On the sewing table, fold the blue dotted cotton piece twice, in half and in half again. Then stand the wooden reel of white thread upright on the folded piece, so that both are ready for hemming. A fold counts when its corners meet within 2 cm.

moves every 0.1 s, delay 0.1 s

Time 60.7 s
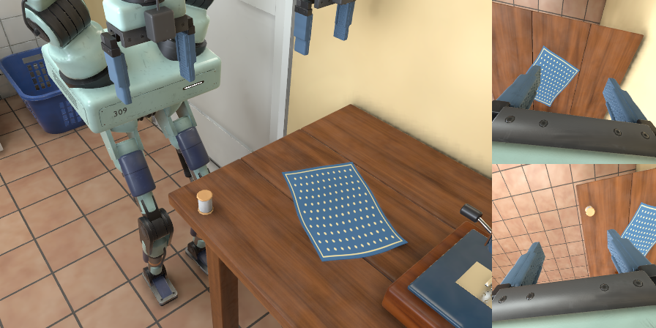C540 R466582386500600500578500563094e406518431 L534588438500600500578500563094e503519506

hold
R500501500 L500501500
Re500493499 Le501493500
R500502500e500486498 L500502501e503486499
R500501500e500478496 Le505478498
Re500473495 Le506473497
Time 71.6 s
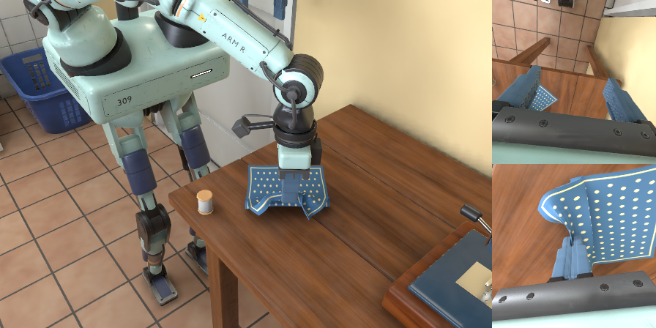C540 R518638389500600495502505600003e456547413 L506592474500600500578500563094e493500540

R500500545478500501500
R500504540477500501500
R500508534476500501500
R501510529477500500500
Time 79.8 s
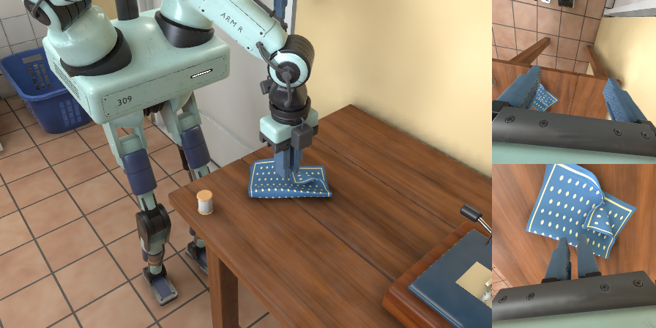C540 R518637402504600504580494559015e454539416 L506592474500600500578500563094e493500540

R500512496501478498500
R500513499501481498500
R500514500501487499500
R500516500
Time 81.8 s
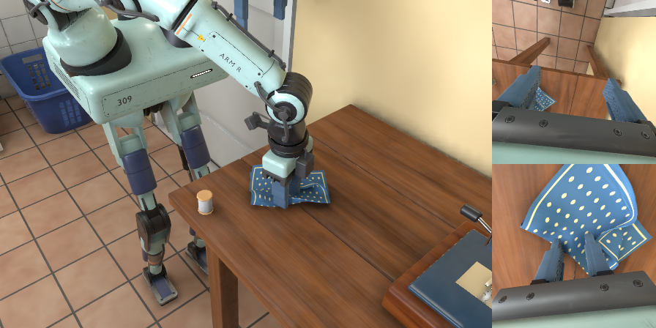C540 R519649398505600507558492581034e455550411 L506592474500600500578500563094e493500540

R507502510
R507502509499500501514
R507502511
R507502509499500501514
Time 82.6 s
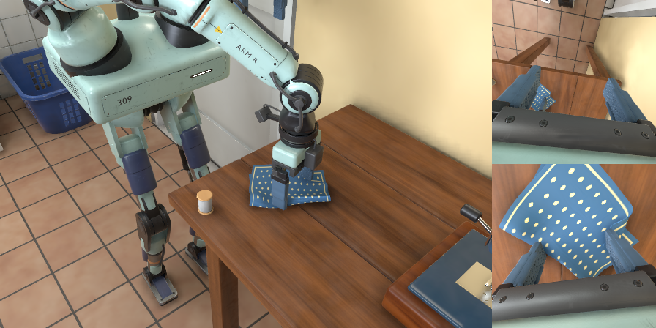C540 R523649403502600502558497581092e460550416 L506592474500600500578500563094e493500540

R505502508
R504501506
R504499506
R506496508
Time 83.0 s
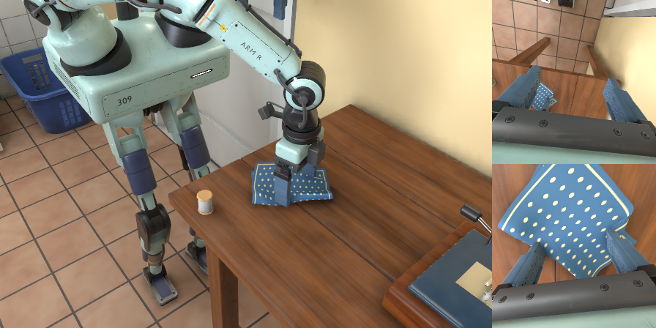C540 R524649405502600502558497581092e461550418 L506592474500600500578500563094e493500540

R510492514
R513487518500500500490
R513476517
R510467513500501500492
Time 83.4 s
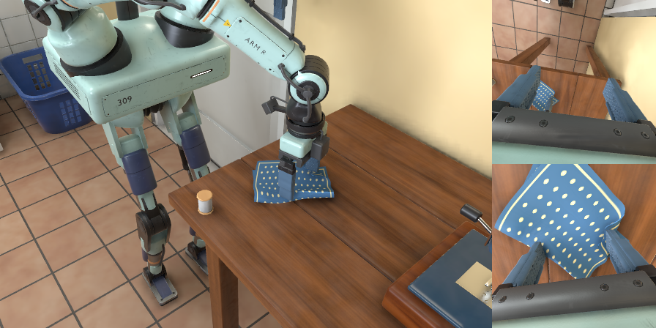C540 R526647409502600502558497581082e462549419 L506592474500600500578500563094e493500540

R505467507500507500500
R501475505500514500496
R498484503500519501500
R497489502500522501495
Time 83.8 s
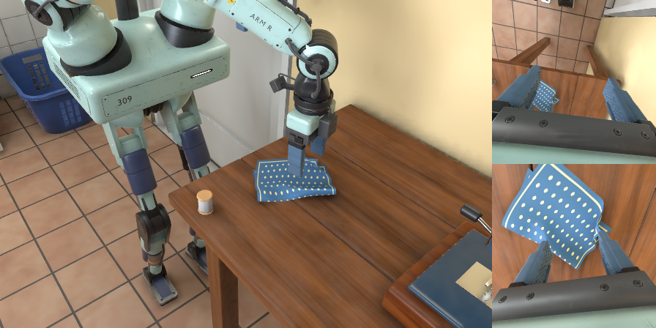C540 R529638412502600502561497579070e462544422 L506592474500600500578500563094e493500540

R497491502500524501500
R495492501500524501495
R494494502500524501500
R493494501500524501495
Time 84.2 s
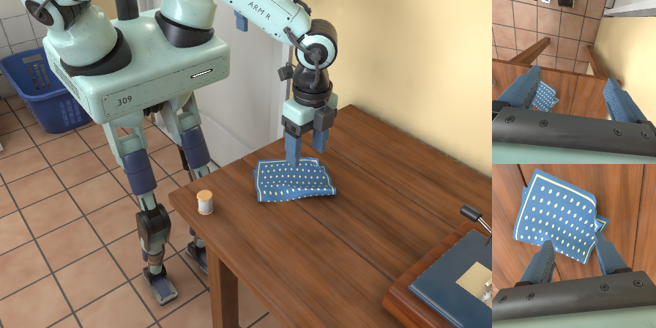C540 R528634412502600502578498562060e462540425 L506592474500600500578500563094e493500540

R492495501500524501500
R491496501499524501494
R490497501499524501500
R489497500499523501500e494490502
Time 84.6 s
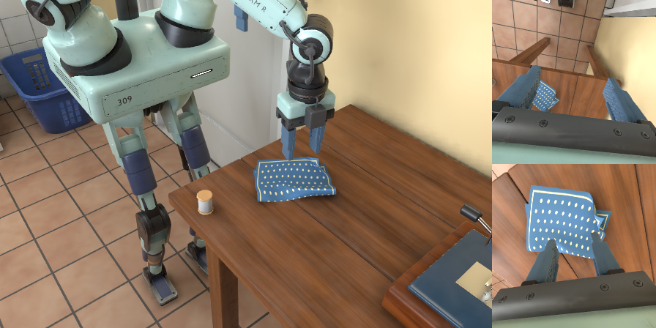C540 R525632413501600501593499536049e461537426 L506592474500600500578500563094e493500540

R491498499500517500500e495493500
Re496496499
hold
hold
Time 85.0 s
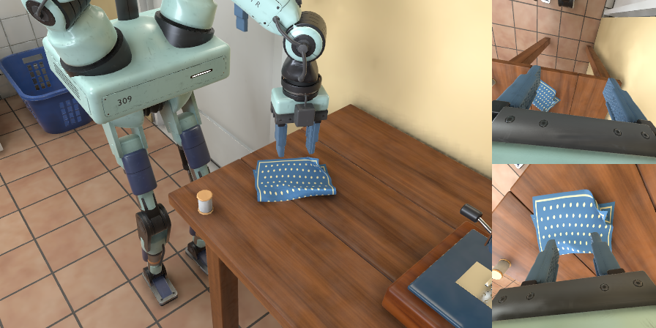C540 R522632413501600500599499516049e459534427 L506592474500600500578500563094e493500540

hold
R495500500500507501495
R490500499500514501500
R490500499500514501500
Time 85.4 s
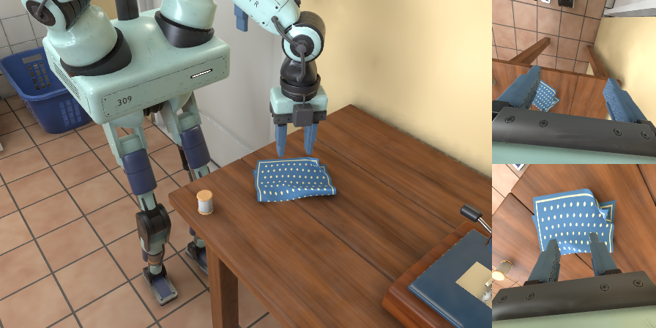C540 R522632413500600500599500512044e459534427 L506592474500600500578500563094e493500540

hold
hold
hold
hold
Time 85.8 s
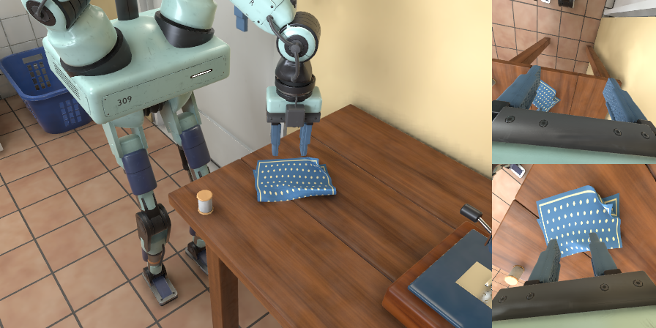C540 R520632413500600500600500502044e459532428 L506592474500600500578500563094e493500540

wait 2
R499500501500492500500
R498501503499484500503
R497501504499478500500
R497502505500475500504
R498503504500474500500
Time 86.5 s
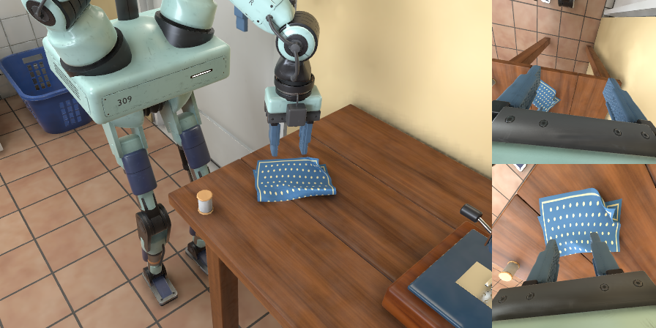C540 R519632413500600500599500515047e458532427 L506592474500600500578500563094e493500540

R498504504500474500500
R498505504500474500500
R498505504500475500503
R498506504500475500500
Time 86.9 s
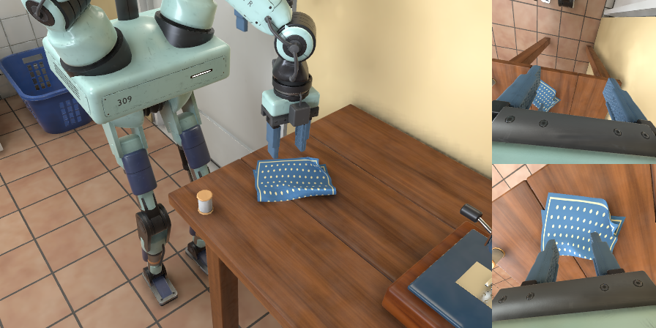C540 R518633414500600500591500542049e457532426 L506592474500600500578500563094e493500540

R498507504500474500500
R498507503500474500500
R498508503500474500504
R499508503500475500500
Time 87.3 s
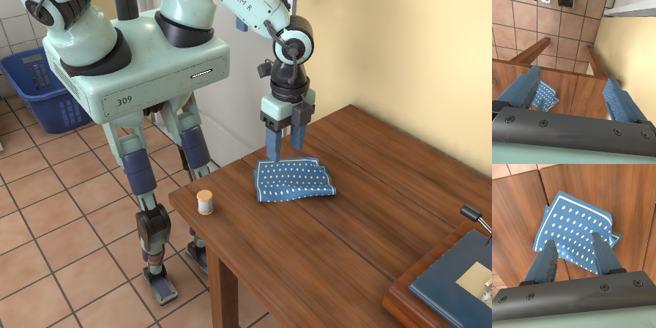C540 R518635416500600500575500566052e457533424 L506592474500600500578500563094e493500540

R499509503499475501500
R499509502499475500500
R499510502500474500503
R499510501500474500500
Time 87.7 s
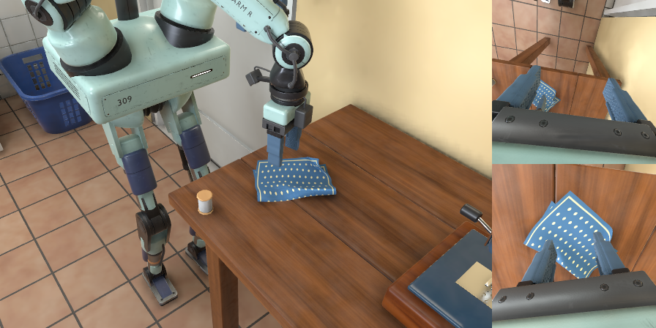C540 R517637417500600499557501582056e457535423 L506592474500600500578500563094e493500540

R499510501500474500500
R499510501500475500500
R500511501500475500503e500510491
R500511501500475500500e500511491
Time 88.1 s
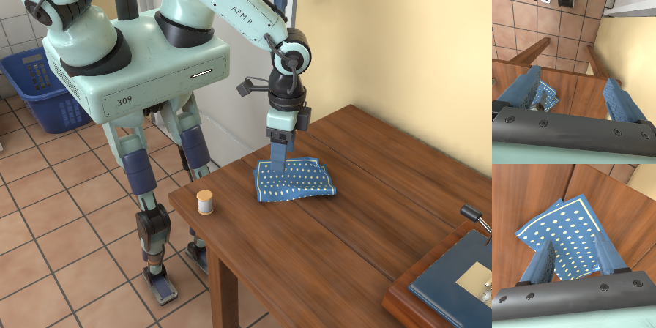C540 R517641417500600499527501596059e457537421 L506592474500600500578500563094e493500540

R500512500499476501500
R500512500499482500500
R500513500
R500515500
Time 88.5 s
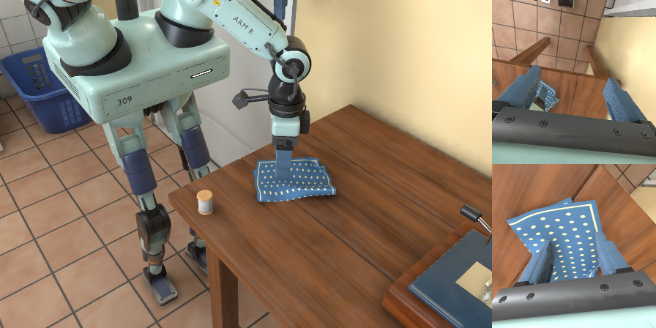C540 R517645417500600499501501600062e457541418 L506592474500600500578500563094e493500540

R500517500
R500513500
R500507500500500500495
R500503499
